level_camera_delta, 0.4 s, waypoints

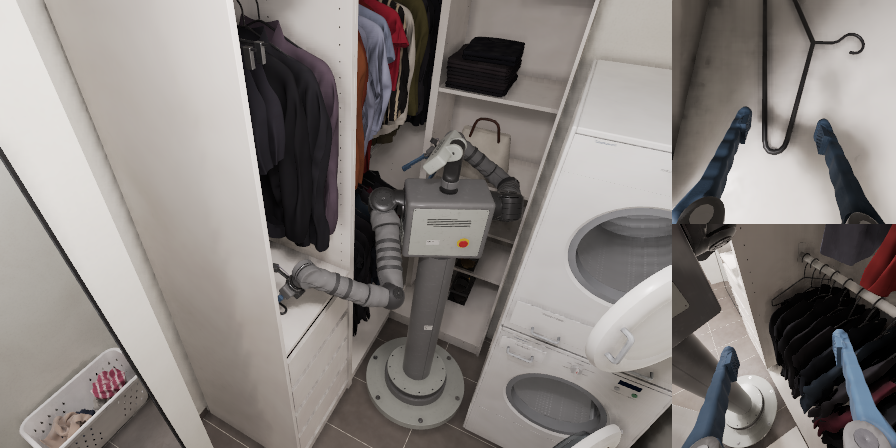R 346 1088 1664, -75 50 -44, -56 -13 81, 124. L -234 1242 1075, -49 82 30, 56 3 83, 85. Camera 2230, -1 63 77, 100 1 0

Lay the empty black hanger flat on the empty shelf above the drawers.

R500500500 L501426516532507537500
